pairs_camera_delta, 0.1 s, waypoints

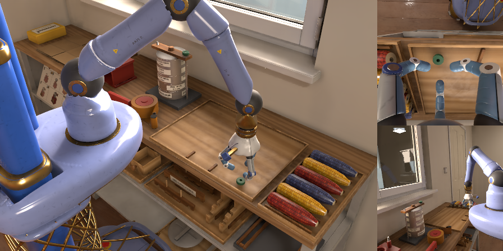R 165 140 1144, 1 80 59, -31 -56 77, 42, tips 0 -29 133, 25 15 132, -25 14 132. Base. Camera 1591, -2 -81 -59

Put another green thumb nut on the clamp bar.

position x=+2 y=+14 z=+5 rotation rx=-0.2 ry=+0.4 rz=-0.2 grip=+1 thumb thumb_x=+0 thumb_y=-1 thumb_z=-1 index index_x=+0 index_y=+0 index_z=-1 middle middle_x=+0 middle_y=-1 middle_z=-1 | base forward=+0 left=+0 turn_left=+0.0
